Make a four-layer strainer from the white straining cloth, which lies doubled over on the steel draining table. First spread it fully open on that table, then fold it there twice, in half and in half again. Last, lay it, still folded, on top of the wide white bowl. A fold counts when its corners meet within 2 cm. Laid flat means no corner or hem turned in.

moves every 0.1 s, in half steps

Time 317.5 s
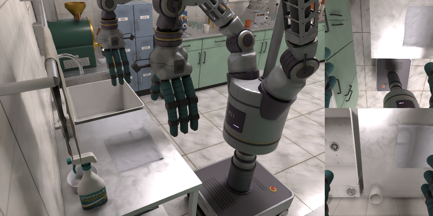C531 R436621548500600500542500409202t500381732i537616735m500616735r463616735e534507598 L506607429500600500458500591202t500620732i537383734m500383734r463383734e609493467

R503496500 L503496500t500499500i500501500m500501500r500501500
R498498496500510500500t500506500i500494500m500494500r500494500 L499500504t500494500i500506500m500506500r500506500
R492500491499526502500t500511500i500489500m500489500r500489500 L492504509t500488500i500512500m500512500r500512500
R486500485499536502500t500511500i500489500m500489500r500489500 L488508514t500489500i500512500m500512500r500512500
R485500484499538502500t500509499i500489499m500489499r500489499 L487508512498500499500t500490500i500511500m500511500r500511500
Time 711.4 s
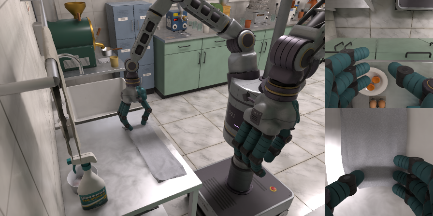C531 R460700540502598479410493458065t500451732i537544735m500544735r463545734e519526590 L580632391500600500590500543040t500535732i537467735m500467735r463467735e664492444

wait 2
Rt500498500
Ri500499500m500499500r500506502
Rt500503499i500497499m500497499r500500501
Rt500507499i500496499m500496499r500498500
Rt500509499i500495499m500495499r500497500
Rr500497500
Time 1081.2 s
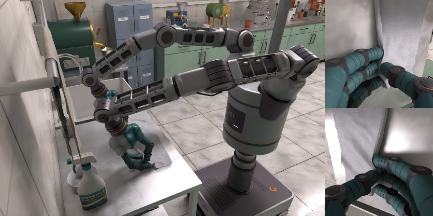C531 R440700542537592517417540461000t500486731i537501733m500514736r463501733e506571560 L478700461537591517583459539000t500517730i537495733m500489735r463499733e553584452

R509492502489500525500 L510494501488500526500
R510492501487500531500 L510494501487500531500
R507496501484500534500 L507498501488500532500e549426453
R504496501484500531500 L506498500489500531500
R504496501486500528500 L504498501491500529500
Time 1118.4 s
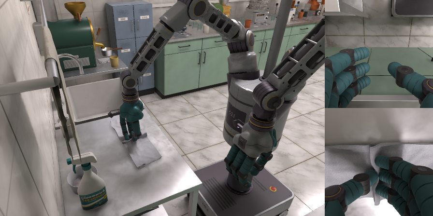C531 R460700509498600503455497589000t500483732i537503733m500511736r463504733e536534532 L586676417500600500591500542039t500535732i537467735m500467735r463468734e655501431

R499502510
R499502510
R499502510
R499502510
hold
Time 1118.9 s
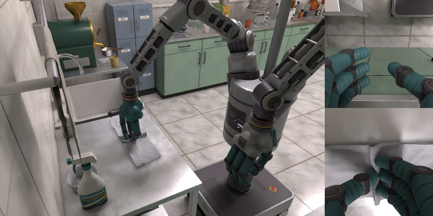C531 R459700511498600503455497589000t500483732i537503733m500511736r463504733e535534533 L586676417500600500591500542039t500535732i537467735m500467735r463468734e655501431

hold
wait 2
R503500503509502505500
R504500501518502510500
R505498497522500511500
R504498498522498511500m500491496 L502496501
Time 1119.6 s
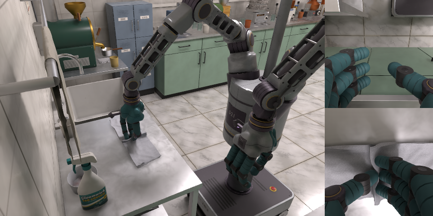C531 R460700510494599512456487589000t500484732i537503733m500512736r463503733e541536524 L586676417500600500591500542039t500535732i537467735m500467735r463468734e655501431

R502498501518500507500t500504497i500505500m500496497r500505500
R502498504512500505500t500494499i500515501m500506498r500515501
R499498507t500487500i500519501m500513498r500518501
R500496506t500486501i500518502m500514499r500518502 L500496503
R499496507t500486502
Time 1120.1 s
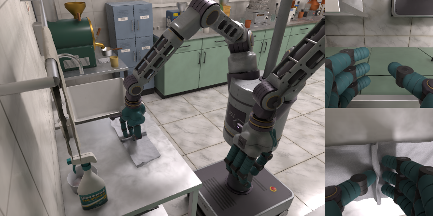C531 R459700511490598520456478587017t500477730i537521734m500522734r463520734e547539517 L586676417500600500591500542039t500535732i537467735m500467735r463468734e655501431

R499498507t500489502m500504501
R498498509t500491502
R498500509t500492502
R498500509
R498500509
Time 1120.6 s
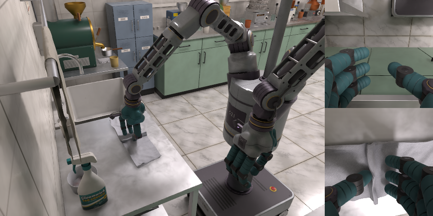C531 R459699512490598520456478587030t500469731i537526735m500527735r463526735e546538518 L586676416500600500591500542039t500535732i537467735m500467735r463468734e655501431

R498500509
R498500509t500497502
Rt500499501
Rt500500501
R502502504t500501501
hold
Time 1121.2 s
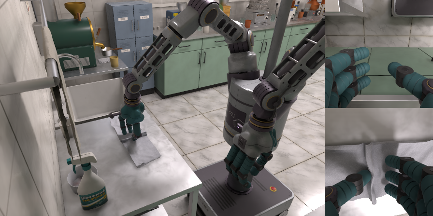C531 R458699513490598520456478587030t500469732i537526735m500526735r463526735e546538518 L586676416500600500591500542039t500535732i537467735m500467735r463468734e655501431

Rt500501501
Rt500501500
R502502504500500500500
R500504506493500496500
R499504507484500491500
R498506511479500490500t500499500
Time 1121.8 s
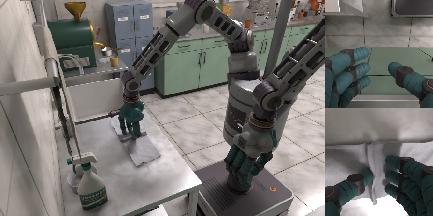C531 R458700514494599513456486588027t500471732i537526735m500526735r463526735e542536523 L586676416500600500591500542039t500535732i537467735m500467735r463468734e655501431

R498506511479500490500
R499506507481500491500
R500504506485500493500
Rt500498501
hold
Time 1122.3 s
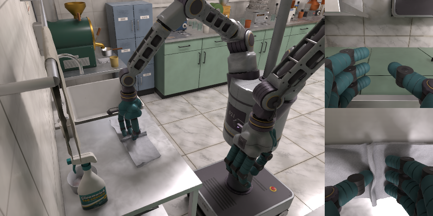C531 R458701514499600501455499589026t500472731i537526735m500526735r463526735e533533536 L586676417500600500591500542039t500535732i537467735m500467735r463468734e655501431

R502500501
Rt500501501i500497500m500496500r500497500
Rt500504501i500495500m500494500r500495500
R502502504i500495500r500495500
Rt500505500i500495500m500494500r500494500
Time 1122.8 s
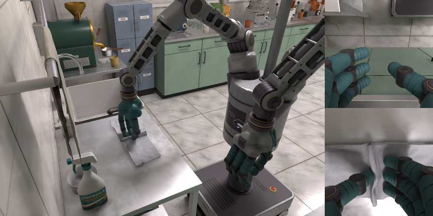C531 R458701514499600501455499589018t500475732i537521735m500521735r463521735e533533536 L586676417500600500591500542039t500535732i537467735m500467735r463468734e655501431

R500502506t500505500i500495500m500494500r500495500
Rt500505500i500495500m500494500r500494500
Rt500504501i500495500m500494500r500494500
Rt500504501i500495500m500494500r500494500
Rt500504501i500495500m500494500r500494500
